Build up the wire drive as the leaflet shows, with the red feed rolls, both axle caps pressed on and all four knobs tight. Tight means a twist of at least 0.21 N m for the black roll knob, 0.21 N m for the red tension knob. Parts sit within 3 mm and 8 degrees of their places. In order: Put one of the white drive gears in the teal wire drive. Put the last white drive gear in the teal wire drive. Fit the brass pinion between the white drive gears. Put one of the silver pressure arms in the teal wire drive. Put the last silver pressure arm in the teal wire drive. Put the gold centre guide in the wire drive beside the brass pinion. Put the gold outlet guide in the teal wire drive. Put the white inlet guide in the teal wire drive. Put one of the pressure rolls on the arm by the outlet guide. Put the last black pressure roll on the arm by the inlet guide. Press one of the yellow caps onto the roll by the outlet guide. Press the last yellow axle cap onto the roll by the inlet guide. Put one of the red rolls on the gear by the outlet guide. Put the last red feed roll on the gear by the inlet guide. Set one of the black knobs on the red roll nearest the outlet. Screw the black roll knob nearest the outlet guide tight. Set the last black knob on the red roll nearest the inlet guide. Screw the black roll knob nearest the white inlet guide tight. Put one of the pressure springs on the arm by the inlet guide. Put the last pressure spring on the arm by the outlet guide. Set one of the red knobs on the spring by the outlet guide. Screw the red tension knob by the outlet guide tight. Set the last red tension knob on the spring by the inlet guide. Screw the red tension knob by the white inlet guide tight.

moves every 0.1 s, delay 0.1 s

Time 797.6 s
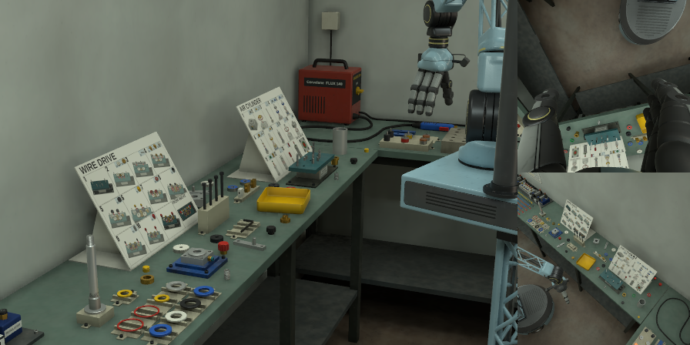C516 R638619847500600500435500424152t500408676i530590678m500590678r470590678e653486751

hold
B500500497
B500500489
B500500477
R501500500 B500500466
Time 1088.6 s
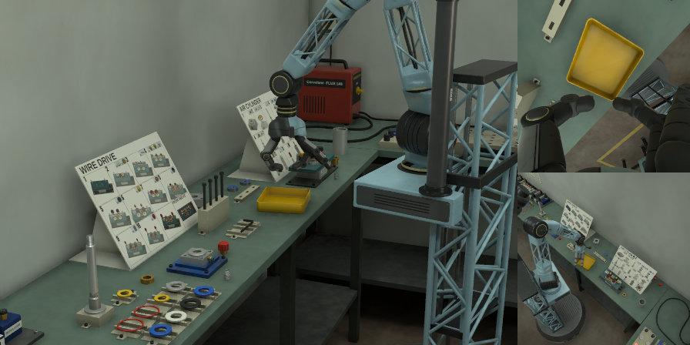C516 R520668823503600502597497525028t500473658i530623659m500525660r470624657e590514790

R481500440499489500500
R480500440499489500500
R480500440499489500500
R480500440499489500500e493508475
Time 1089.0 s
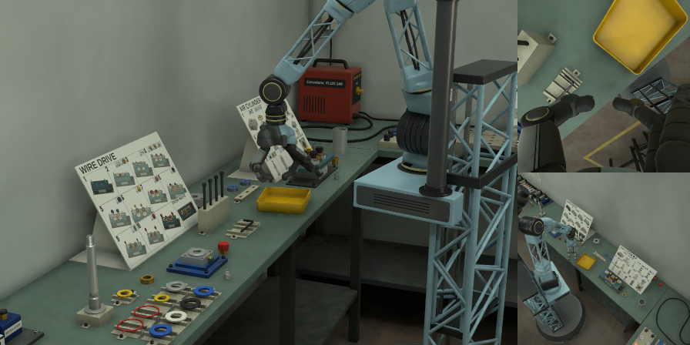C516 R513668800503600503592496539028t500473658i530623659m500525660r470624657e589515784

R480499440499489500500e492509473
R480500440499489500500
R480500441499490500500
R481500441499490500500
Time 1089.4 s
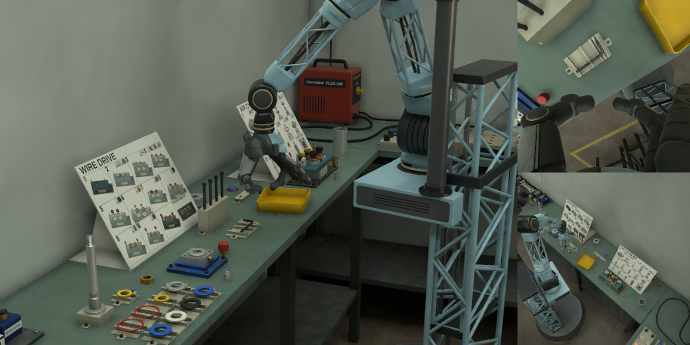C516 R504668773503600503584496554028t500473658i530623659m500525660r470624657e586519772

R480500440499489500500
R480500440499489500500
R480500441499489500500
R481500441499489500500
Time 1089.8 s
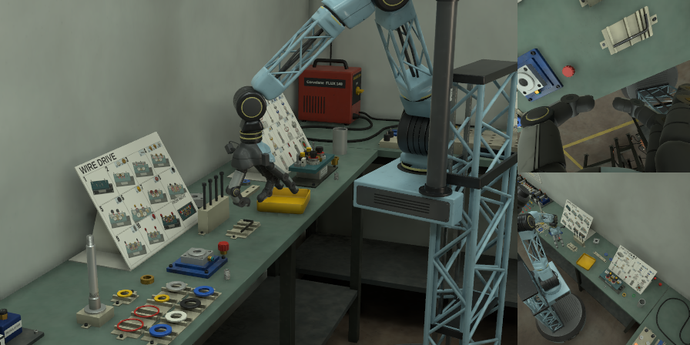C516 R496668747503600504575495566028t500473658i530623659m500525660r470624657e581525760

R481502441499489500500
R480506441500488500500
R481515443500488500500
R483524447499489500500
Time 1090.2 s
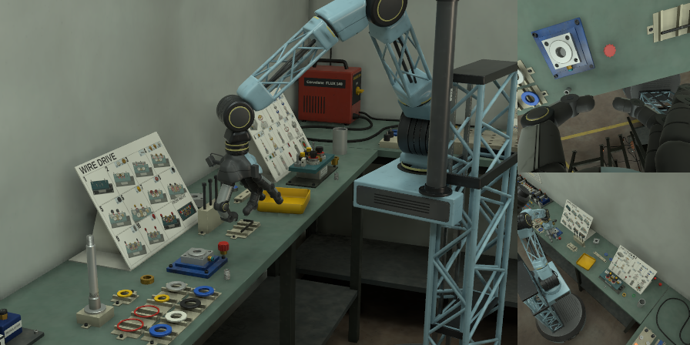C516 R486670717504600506560493580028t500473658i530623659m500525660r470624657e573537744

R486530457499491501500
R488531468499493501500
R493527481499495501500
R497520493
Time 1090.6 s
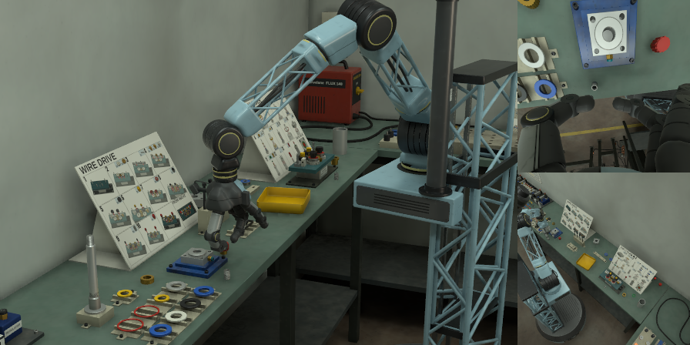C516 R481683700503600506549493587028t500473658i530623659m500525660r470624657e565549734

R499511499e498506495
hold
R500501501
hold
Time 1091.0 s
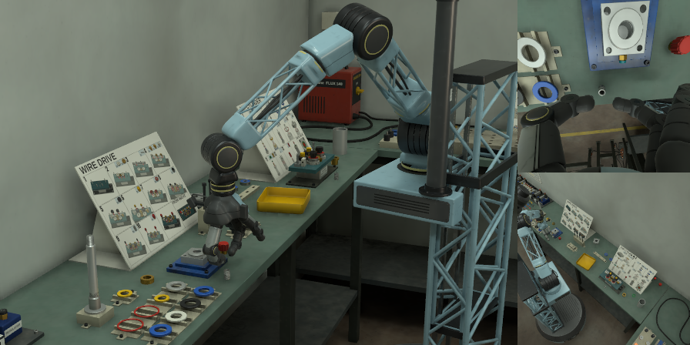C516 R481687698502600506548494587028t500473658i530623659m500525660r470624657e565551733

hold
hold
R500504500
R501508501
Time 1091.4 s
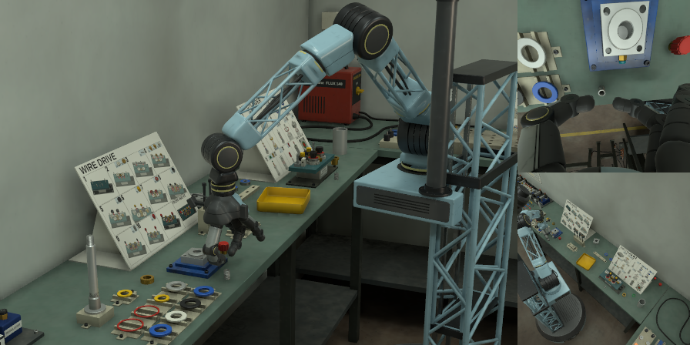C516 R480687699502600505548494587028t500473658i530623659m500525660r470624657e565551733

R501513501500500499500
R501516500
R501517500
R501515500
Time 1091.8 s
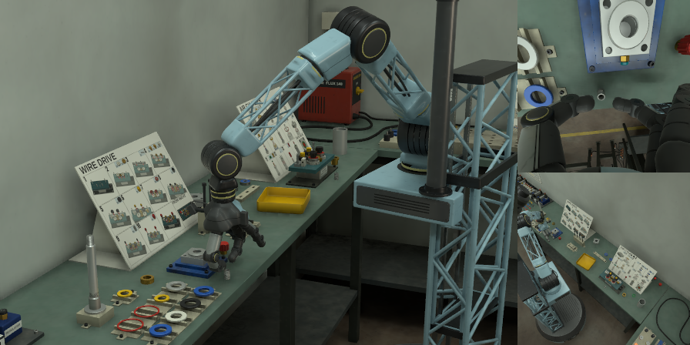C516 R481694699503600505548494587028t500473658i530623659m500525660r470624657e562554731

R501511500
R500508500
R500504500
hold
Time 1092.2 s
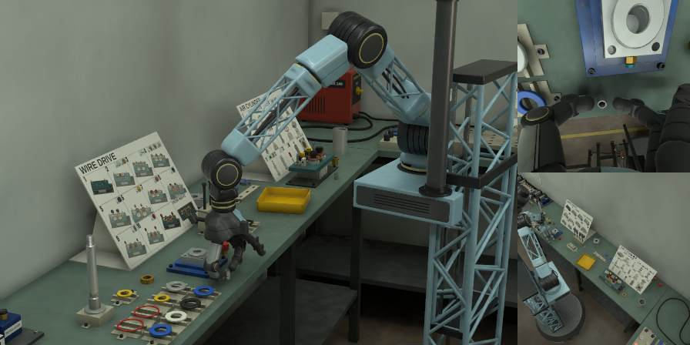C516 R481698699503600505548494587028t500473658i530623659m500525660r470624657e561556730

hold
Rt500504500i500502498m500496500
Rt500505500m500495500
Rm500495500
Rt500504500m500495500
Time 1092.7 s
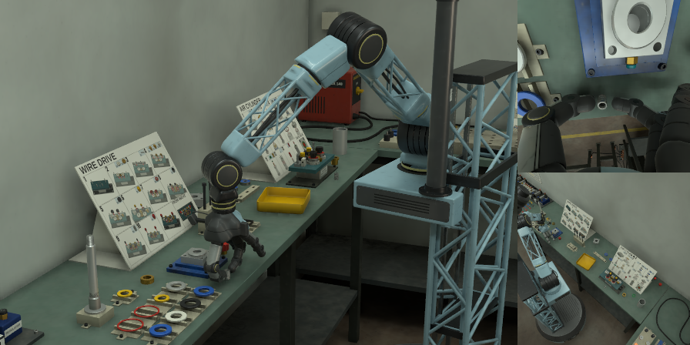C516 R481698699503600505548494587021t500477657i530622659m500521660r470624657e561556730

Rm500495500
Rt500503500m500495500
Rt500503500m500495500
Rt500499500m500499500
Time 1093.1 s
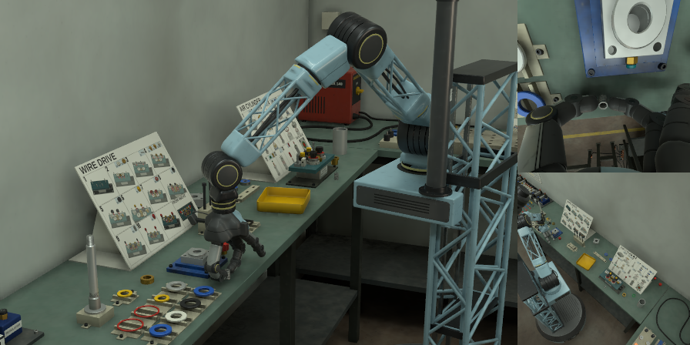C516 R481698699503600505548494587013t500479658i530622660m500516660r470624657e561556730

Rt500502498i500502498m500495497r500499501
Rt500505497i500498502m500490494r500496503
Rt500508496i500494505m500487493r500493506
Ri500492507m500489494r500492506
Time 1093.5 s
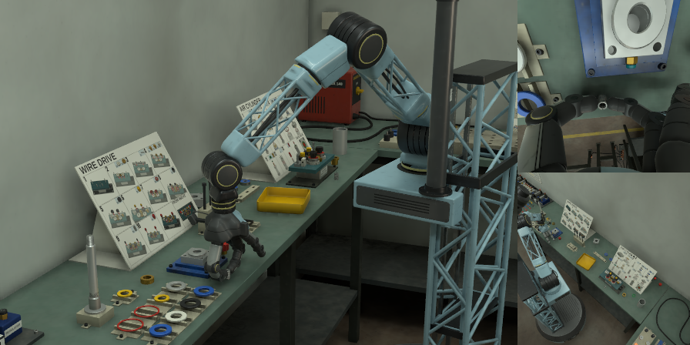C516 R481698699503600505548494587011t500480657i530620661m500514659r470622658e561556730

Rt500508496i500492506m500488494r500492506
Ri500493505r500492506
Ri500494504r500492505
Ri500494504r500492505
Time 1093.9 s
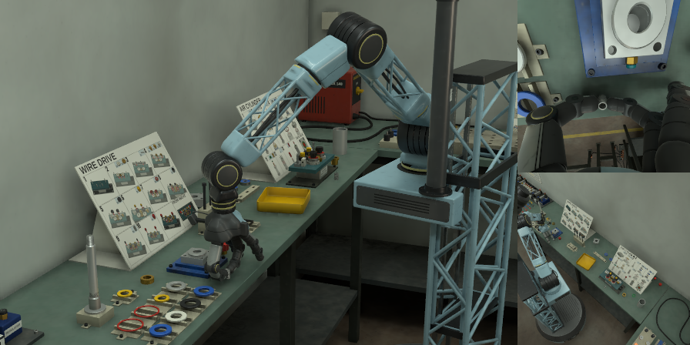C516 R481698699503600505548494587010t500481657i530612668m500514659r470614665e561556730

Rr500492505
R500497500i500496502r500494504
R500492500r500494504
R501482500i500498501r500493504
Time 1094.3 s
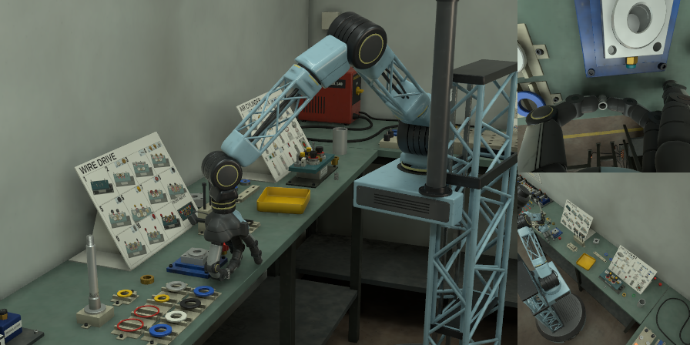C516 R481698699503600505548494587010t500481657i530605672m500514659r470604671e562555731

R501472500i500496502r500493504
R500460501i500495502r500493503
R500448501
R502444508500499500500i500496502
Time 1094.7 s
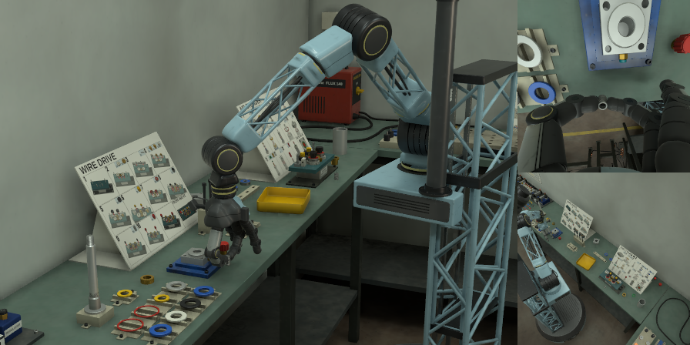C516 R481686699503600505548494587010t500481657i530601674m500514659r470597675e565550734

R506450520500498500500i500495502
R509466537501496499500
R513485552501495499500
R515497560500494500500
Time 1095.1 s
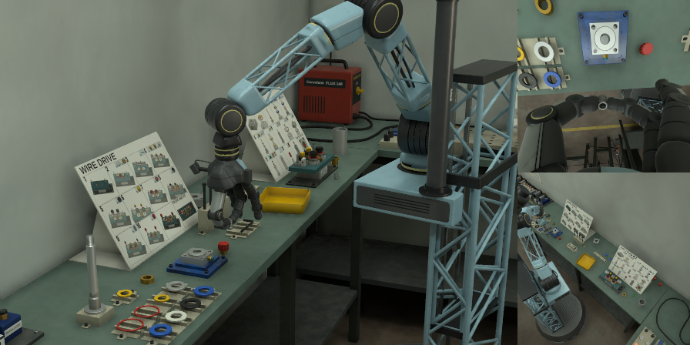C516 R483666707502600505545494589010t500481657i530595676m500514659r470594676e573538744

R516500561500494500500
R516499561501494499500
R516500560501494499500
R516500561501495499500
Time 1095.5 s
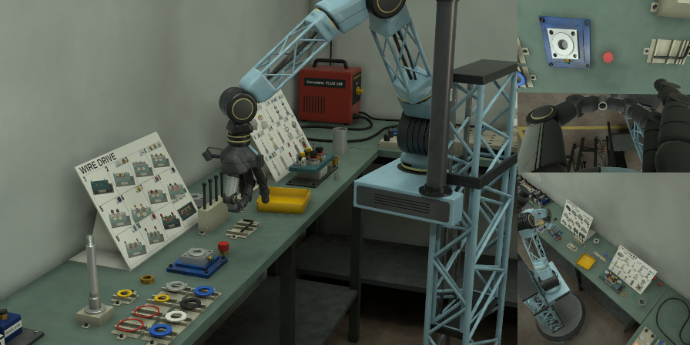C516 R490665734502600505537495593010t500481657i530594676m500514659r470594676e578527759

R516499561501495500500
R516499561501494500500
R516500561501494500500
R516500561501494499500e510490525
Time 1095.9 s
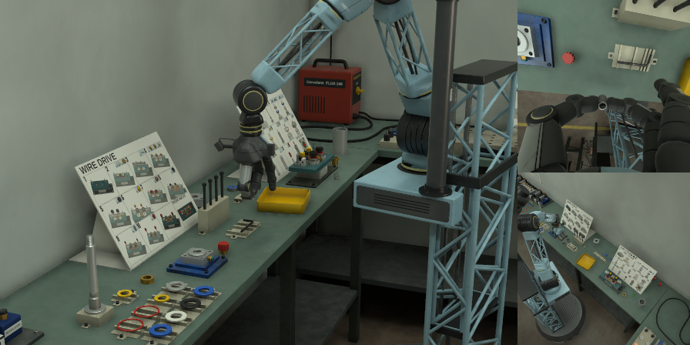C516 R498665764501600505527494596010t500481657i530594676m500514659r470594676e583519776

R516500560501494499500e510491524
R516500560501494500500e510492524
R516499561500495500500
R516499561500495500500
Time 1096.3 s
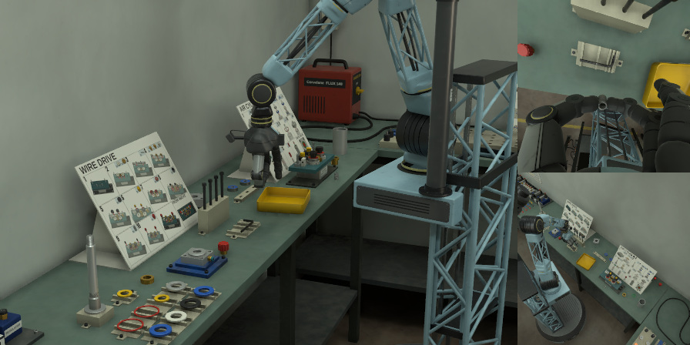C516 R505665790501600505518495598010t500481657i530594676m500514659r470594676e588515787

R516500561501494499500
R516500560501494499500
R515500560501494500500
R515499561501494500500
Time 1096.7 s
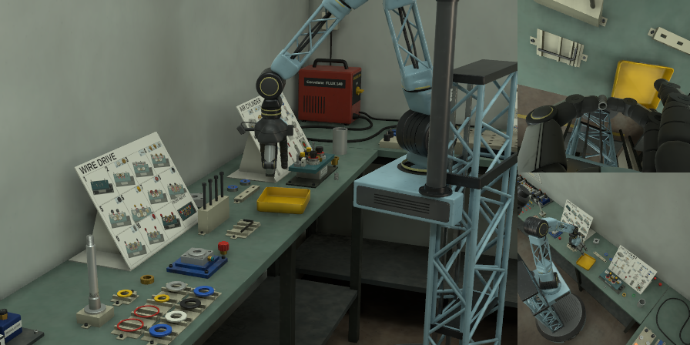C516 R512665817501600505509495599010t500481657i530594676m500514659r470594676e591513797

R516500561501495500500
R516500561501495500500
R516500561501494500500
R515500561501494500500
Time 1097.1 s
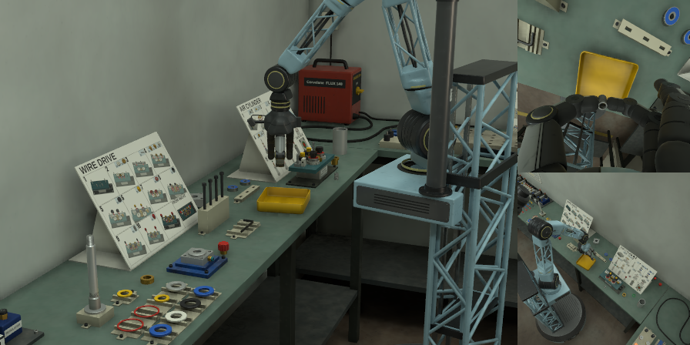C516 R519665844500600505500495600010t500481657i530594676m500514659r470594676e591513805

R515500560501494500500
R516500560501495499500e487504514
R516500561502495499500e485505515
R515500561501494500500e486506519
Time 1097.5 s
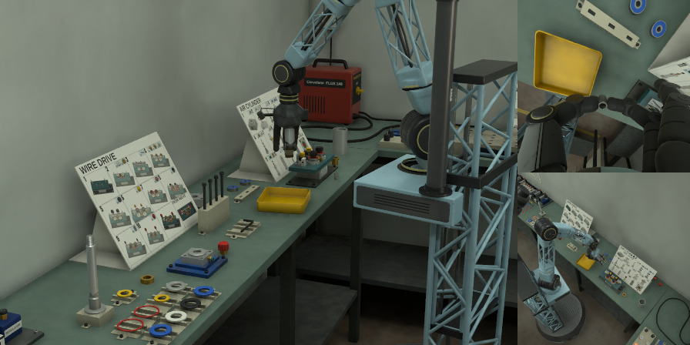C516 R525665871500600505491495600010t500481657i530594676m500514659r470594676e585515813

R516500561501493500500e486507523
R515501556501494500500e486507523
R512503546501496500500
R508507531501498500500
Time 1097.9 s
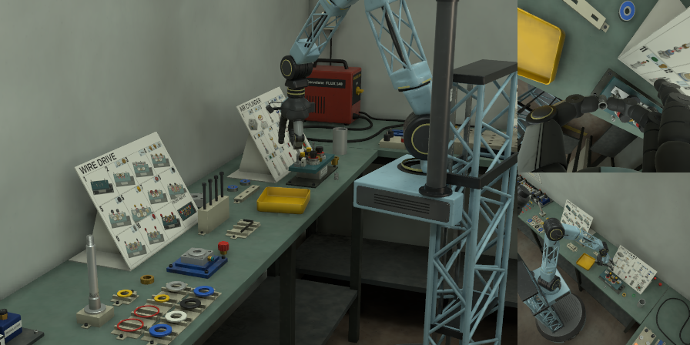C516 R532665896499600505482495598010t500481657i530594676m500514659r470594676e579518823

R504511514
R501510503
R499505499
hold
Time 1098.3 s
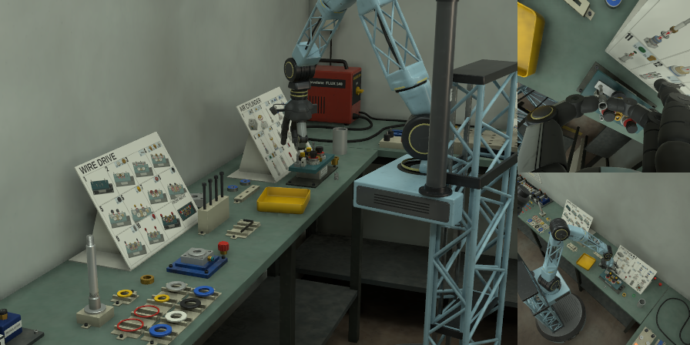C516 R533669902499600505481494598010t500481657i530594676m500514659r470594676e576520826

hold
hold
hold
R500504499501500499500
R499507498
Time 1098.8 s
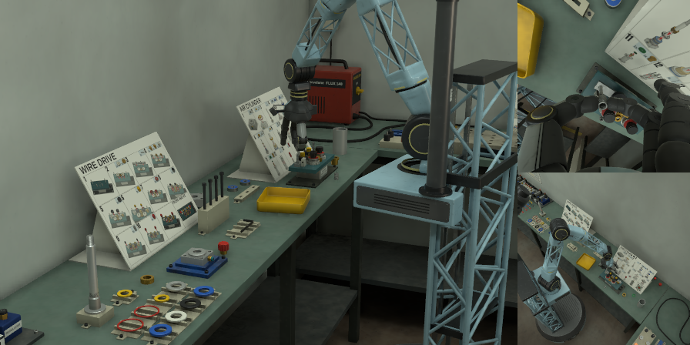C516 R533670902499600506481494598010t500481657i530594676m500514659r470594676e575520826

R499508498501500499500
R500507499
R500504500
hold
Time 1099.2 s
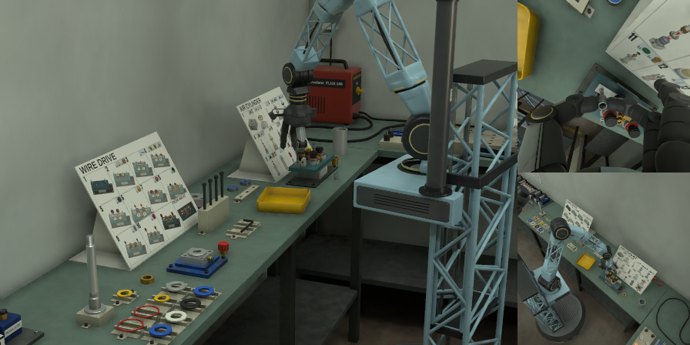C516 R533673901500600507481493598010t500481657i530594676m500514659r470594676e573521826

hold
hold
R500504500
R500509500
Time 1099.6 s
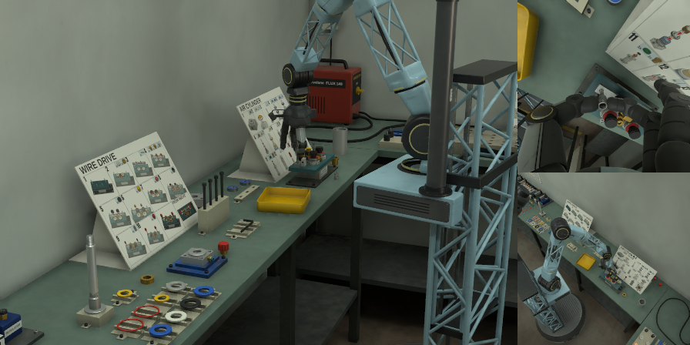C516 R533673901500600507481493598010t500481657i530594676m500514659r470594676e573521826

R500512500
R500513500
R501511500
R501509500t500506498m500491496
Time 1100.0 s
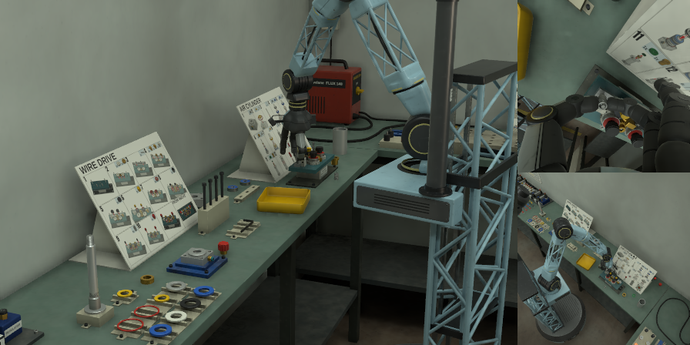C516 R533679901501600507481493598010t500481657i530594676m500514659r470594676e569523829

R500505500t500502499m500497499
R500502500t500499500m500499500
Rm500500499
Rm500500499
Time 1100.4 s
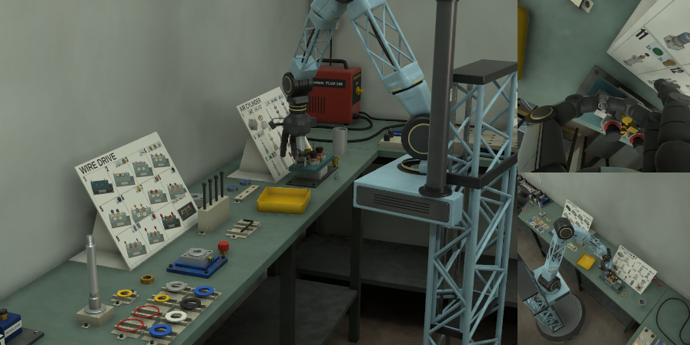C516 R533680901500600507481493598012t500480657i530594676m500515660r470594676e568524829

Rt500499499m500501499
Rt500498500i500502499m500502500r500502499
hold
R500499500t500498500m500502500
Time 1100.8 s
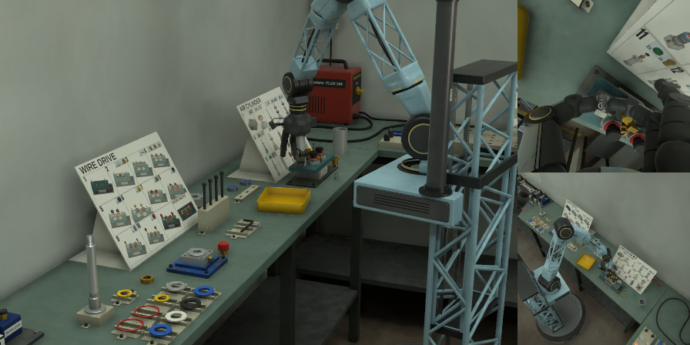C516 R533680901500600507481493598016t500478657i530595676m500517660r470595675e569524829

R500494500t500499500i500510495m500502500r500510495
R500488500i500516491m500503500r500519490
R503480501500502500500t500497501i500517490m500506500r500518490
R508475502499506500500t500496501i500516490m500506500r500517488
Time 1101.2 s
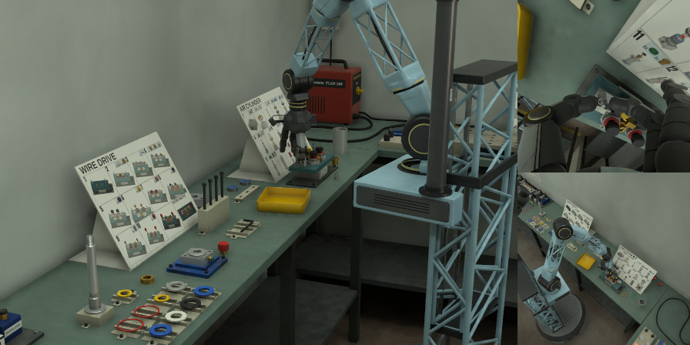C516 R534675901500600507482493598020t500477657i530609668m500520660r470611667e572522827

R521474505498513500500i500512491r500512491
R534476509498520500500i500510492r500509493
R545485512497526500500r500505496
R552495513497528501500i500505496
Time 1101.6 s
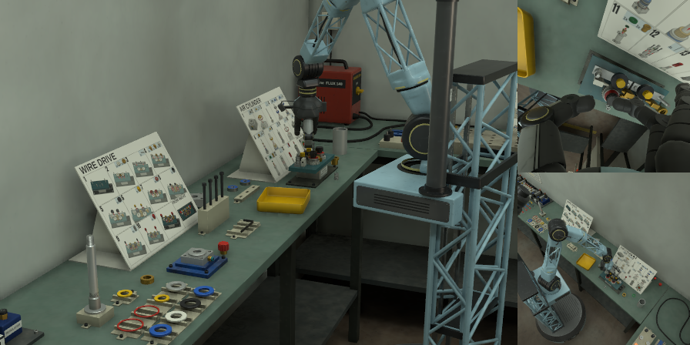C516 R544666904501600505505495600027t500474658i530621660m500524660r470624658e579518825

R553502514497529501500
R550507513498527501500
R535522509499518500500
R519537505499508500500e475514523
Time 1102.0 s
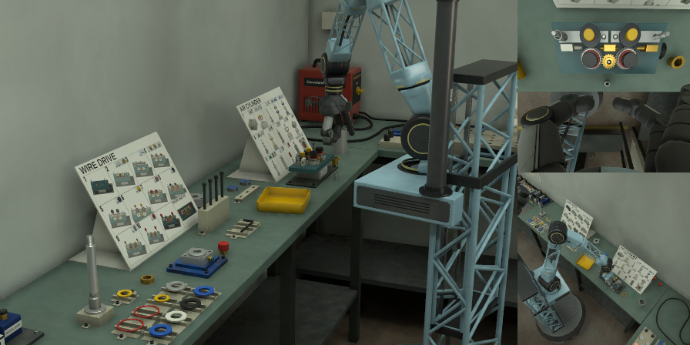C516 R568670910500600500547500589028t500473658i530625657m500524660r470624657e583518830

R507541502e472516525
R502536500e479514522
R501525500e487510516
R500515500501500500500e493507510
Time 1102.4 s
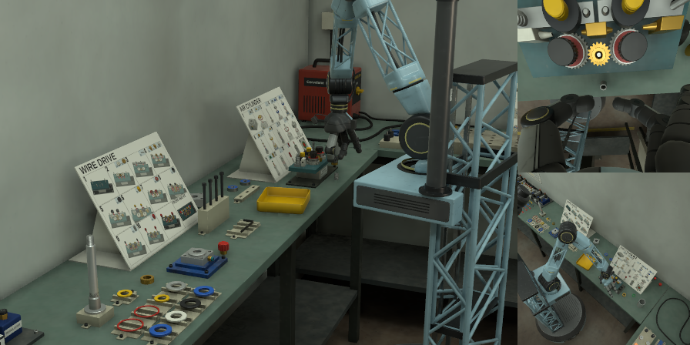C516 R570685910500600499548500588028t500473658i530625657m500524660r470624657e573524840

R500507500e498503504
Re500501501
hold
hold
hold
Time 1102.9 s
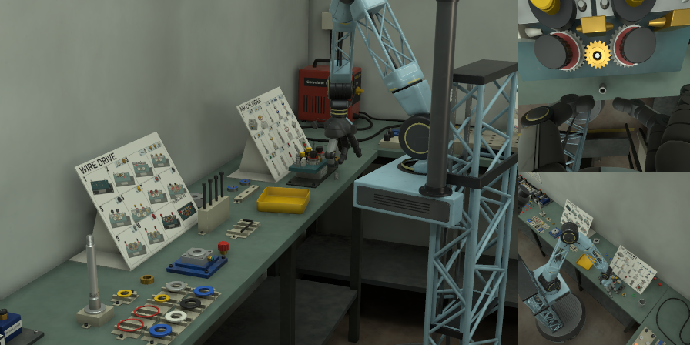C516 R570687910500600500548500588028t500473658i530625657m500524660r470624657e573525841

R499504500
R498509500
R498514501
R499516501
